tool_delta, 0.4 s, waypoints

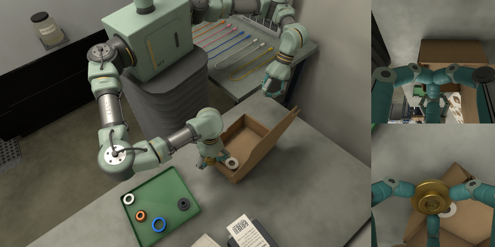R 5 782 395, -1 100 -1, 66 1 75, 45, tips 0 -33 135, 25 16 133, -25 15 133. L 254 720 640, -34 88 -33, 92 23 -33, 0, tips 0 7 132, 6 -3 133, -5 -3 133. Base. Camera 869, -9 80 59, 99 12 0

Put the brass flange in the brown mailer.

R456599485499499490485t500518492i478486484m525488482 L500500500500500500500t500491493i487507489m514508489 B500500500
